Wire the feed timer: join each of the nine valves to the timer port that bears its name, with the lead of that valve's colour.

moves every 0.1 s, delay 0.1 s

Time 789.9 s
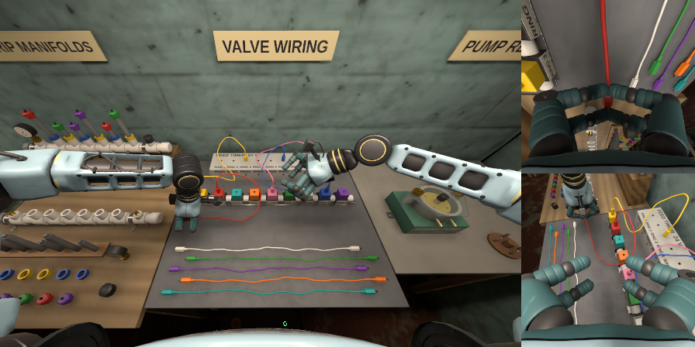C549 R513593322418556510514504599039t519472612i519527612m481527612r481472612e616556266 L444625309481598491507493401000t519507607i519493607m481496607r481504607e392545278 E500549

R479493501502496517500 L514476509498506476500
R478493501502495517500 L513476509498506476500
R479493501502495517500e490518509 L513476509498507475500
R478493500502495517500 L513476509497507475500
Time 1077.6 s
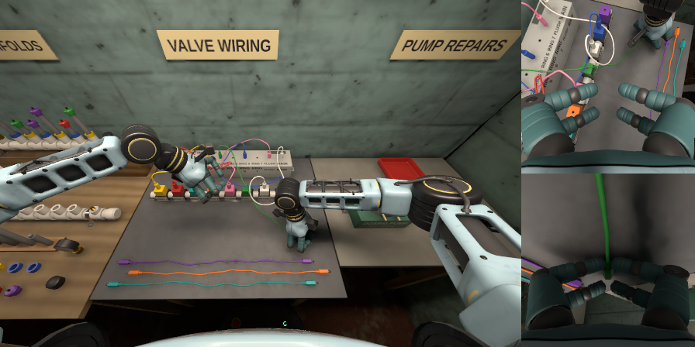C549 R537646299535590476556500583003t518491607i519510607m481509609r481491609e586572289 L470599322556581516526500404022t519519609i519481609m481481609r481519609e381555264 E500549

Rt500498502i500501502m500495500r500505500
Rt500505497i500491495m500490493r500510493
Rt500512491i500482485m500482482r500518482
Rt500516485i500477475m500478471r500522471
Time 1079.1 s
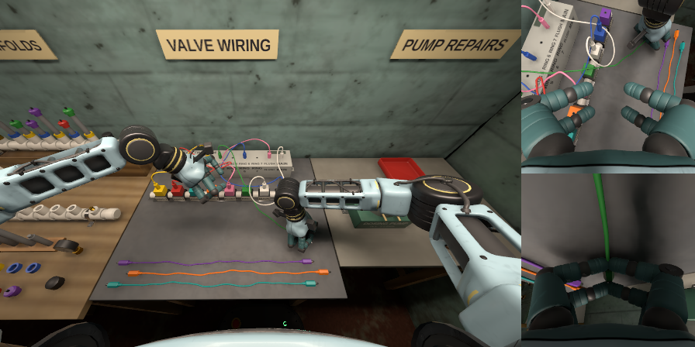C549 R537644298536590476556500583000t518493606i519507607m481504607r481495607e587571289 L470599322559579516526500404037t519527612i519474612m481474612r481527612e380555262 E500549

R495467502501498506500t500511492i500484486m500484485r500516485e508483501 L499494500503501488500
R490467505502496511500 L499493501503500486500
R487469508503494515500t500512491i500483484m500483483r500518483 L499493501503501485500
R484472510504493518500t500513488i500480480m500481479r500520479 L499493501504501485500
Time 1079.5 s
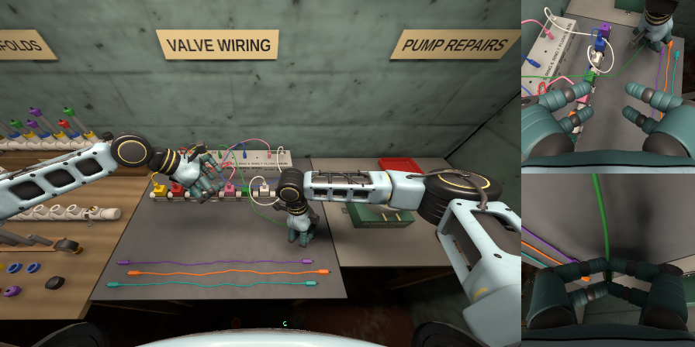C549 R535634300529593478554503584000t519494607i519507607m481504607r481495607e591565289 L470596323569570518525500403038t519527612i519473612m481473612r481527612e378557258 E500549

R482474511505492521500t500512490i500482483m500482483r500518483 L499492501504501485500
R481476511505492522500 L499492501504500485500
R480477512505491522500t500511491i500483484m500483484r500517484 L499493501504500485500
R480477512505491522500t500513489i500481481m500481481r500519481 L499493502504500484500
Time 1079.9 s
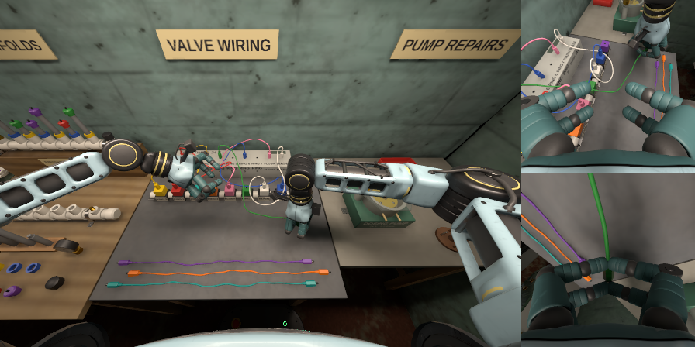C549 R528626304509598485545510589000t519494607i519507607m481504607r481495607e596563286 L470594323580557520524500403038t519527612i519473612m481473612r481527612e376558253 E500549

R480477512505491522500t500512489i500482482m500482482r500518482 L499493502504501484500
R480477512505491523500 L499493502504501484500
R480478512505492523500t500513487i500480479m500480479r500520479 L500493501504501485500
R480478512505492523500t500515486i500479476m500479476r500521476 L500493501504501485500
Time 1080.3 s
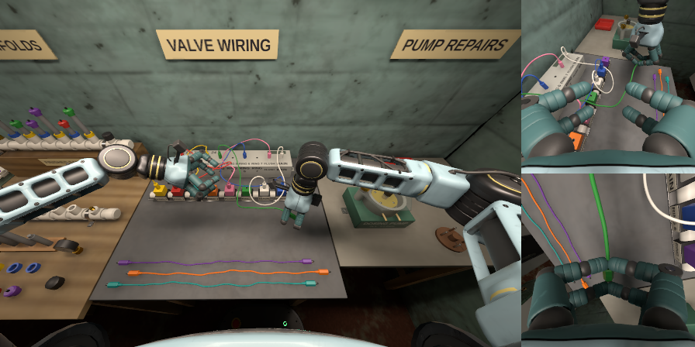C549 R521619308486598490533514593000t519494607i519507607m481504607r481495607e600563283 L469591324589541521523500403038t519527612i519473612m481473612r481527612e376560251 E500549

R480478512505491523500t500515485i500478475m500478475r500522475 L500493501504500485500
R480478512505491523500 L499493501504500484500
R480478512505491523500e506503494 L499493501504500484500
R480478512505492522500 L500493501504501485500e503516499
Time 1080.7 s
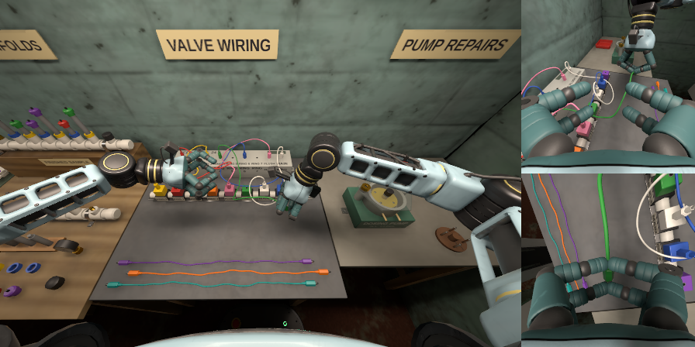C549 R514612312462592492519516597000t519494607i519507607m481504607r481495607e602564281 L469589325594525522523500403038t519527612i519473612m481473612r481527612e375563249 E500549

R480478513505492522500 L501493501504501485500e505522499
R480478513505491523500 L503494501503501487500e506525499
R480479513505491523500 L505495501503500488500e507527498
R480479512505491523500 L508496501502500490500e508526500
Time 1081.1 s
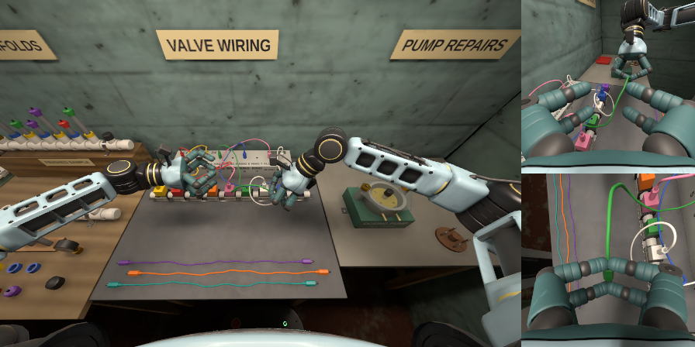C549 R506604316442581492506514599000t519494607i519507607m481504607r481495607e603566280 L470586325597509521521500402038t519527612i519473612m481473612r481527612e377569249 E500549

R480478512505492523500 L512497500502500492500e508523501
R480478512505492523500 L515497499e508519503
R480479513505492523500 L517498499
R480480512505492522500 L517499499
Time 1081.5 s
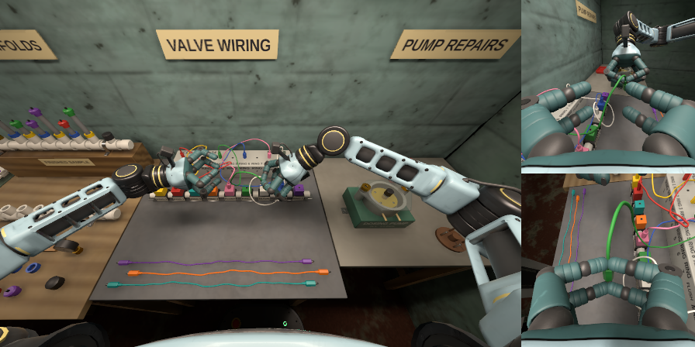C549 R499597321424564489493509599000t519494607i519507607m481504607r481495607e601570280 L473585326598501521521500402038t519527612i519473612m481473612r481527612e379576250 E500549

R482482511505493520500 L515499499
R485485509504494516500 L512499499e506511504
R489488507503496512500t500515486i500479477m500479477r500521476 L509500498e506511502
R493492503502498508500t500513489i500481481m500482481r500519481 L506500499
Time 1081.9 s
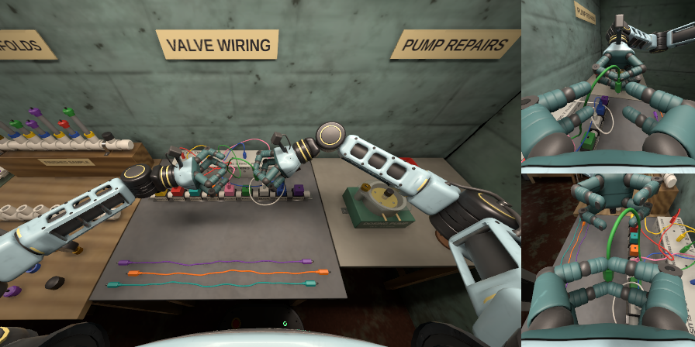C549 R493591324414548485484502599000t519494607i519507607m481504607r481495607e597575281 L478585326598500521521500402038t519527612i519473612m481473612r481527612e381579251 E500549

Rt500511491i500483484m500483484r500517484
hold
Rt500511490
R501500499
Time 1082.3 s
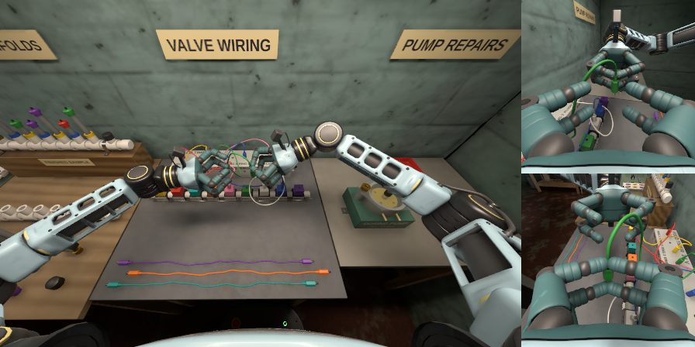C549 R492590325411544485483500599000t519494607i519507607m481504608r481495608e596576281 L479585326598500521521500402038t519527612i519473612m481473612r481527612e382580251 E500549

hold
L503501499500500499500t500492497i500508497m500508497r500492497
L508504499500500498500t500495498e507513501
L516510499501499496500t500499498i500501498m500501498r500499498e515525501
L526516499501498493500t500497499i500504499m500503499r500497499e524538500
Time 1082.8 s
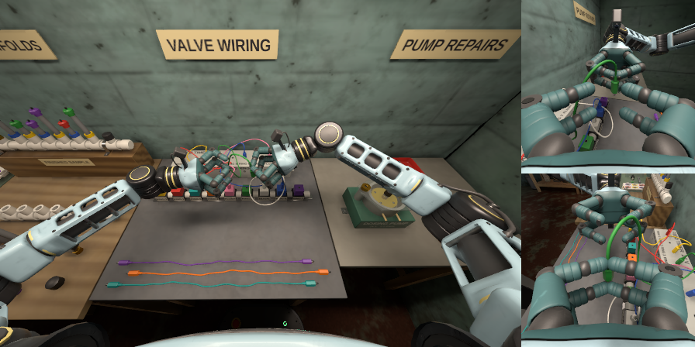C549 R492590325411544485483500599000t519494607i519507607m481504608r481495608e596576281 L481587326598498521521500402028t519523610i519479610m481479609r481521609e384583251 E500549

L532520499501498492500t500492495i500511494m500510494r500490494e532545499
L534520499501498493500t500496500i500503500m500503500r500497500e535544498
L531517499501498494500t500495498i500508496m500508496r500492496e533537498
L527513499t500502502i500497502m500497502r500503502e527527499
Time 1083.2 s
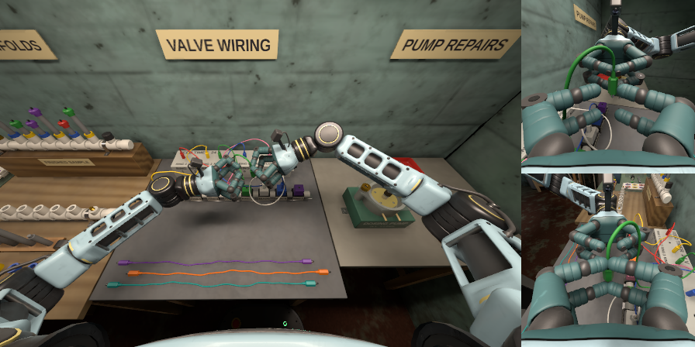C549 R492590325411544485483500599000t519494607i519507607m481504608r481495608e596576281 L491593326597490523523499403017t519518608i519484608m481484607r481517607e393597251 E500549

L521508499e520517501
L514504499i500496502e512510503
L509502499e507505503
hold
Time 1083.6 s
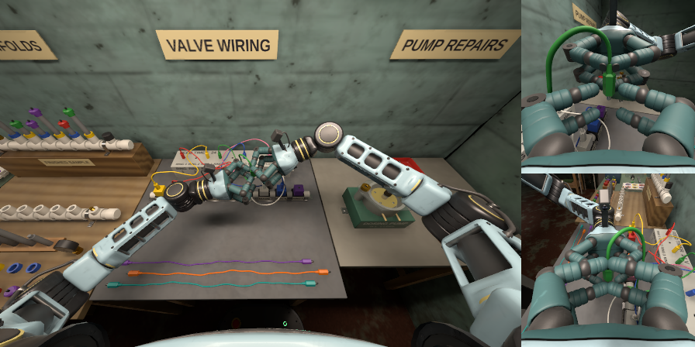C549 R492590325411544485483500599000t519494607i519507607m481504608r481495608e596576281 L496595326596488524524499403021t519519609i519482609m481481609r481519609e398601251 E500549

L502500499
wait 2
L500501499501500500500
hold
L501501500501500499500
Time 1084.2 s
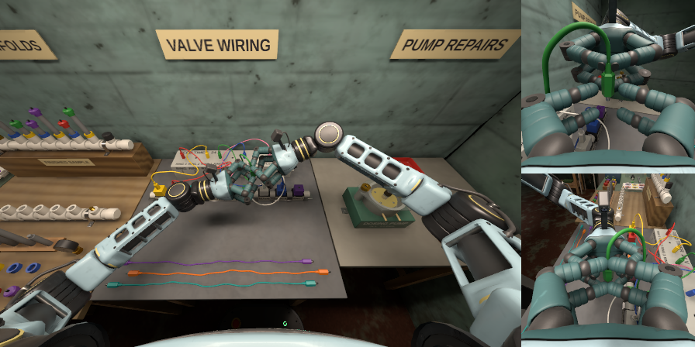C549 R492590325411544485483500599000t519494607i519507607m481504608r481495608e596576281 L497595326596488524524499403021t519519609i519481609m481481609r481519609e399602251 E500549

hold
L501500499
hold
hold
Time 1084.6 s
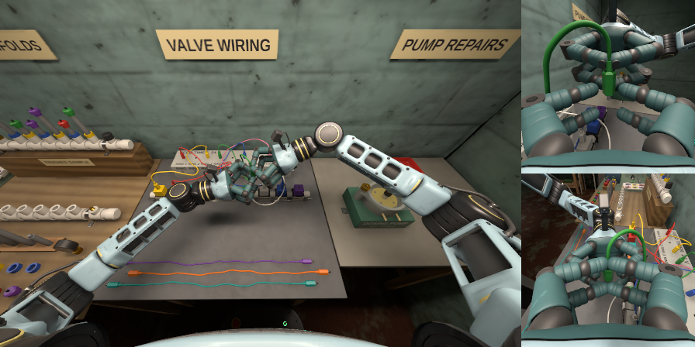C549 R492590325411544485483500599000t519494607i519507607m481504608r481495608e596576281 L497596326596487524524500403021t519519609i519481609m481481609r481519609e400602251 E500549

Lt500495500i500505500m500505500r500495500
hold
Lt500495500
Lt500495500i500505500m500505500r500495500
Lt500495500i500505500m500505500r500495500
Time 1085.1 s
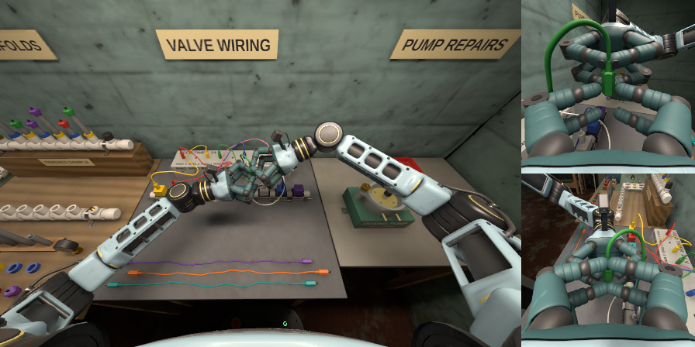C549 R492590325411544485483500599000t519494607i519507607m481504608r481495608e596576281 L497596326596487524524500403012t519514609i519486609m481485609r481515609e400602251 E500549

Lt500501500i500500501
Lt500501500i500499500m500505501r500495501
Lm500505500r500495500
Lm500505500r500495500
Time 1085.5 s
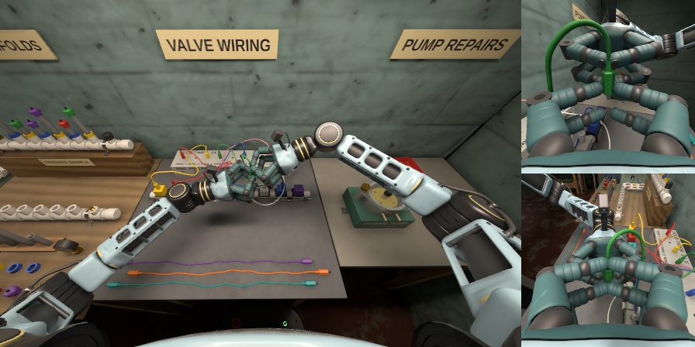C549 R492590325411544485483500599000t519494607i519507607m481504608r481495608e596576281 L497596326596487524524500403011t519514609i519486610m481491609r481509609e400602251 E500549

Lm500505500r500495500
Lm500505500r500495500
Lm500505500r500495500
Lm500506499r500494499
Lt500496498i500505497m500506495r500494495
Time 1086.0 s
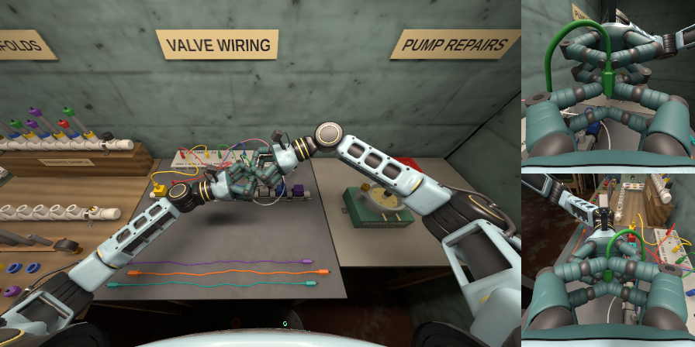C549 R492590325411544485483500599000t519494607i519507607m481504608r481495608e596576281 L497596326596487524524500403009t519513609i519487609m481494611r481506611e400602251 E500549

hold
hold
Li500504498
hold
hold
L499500499
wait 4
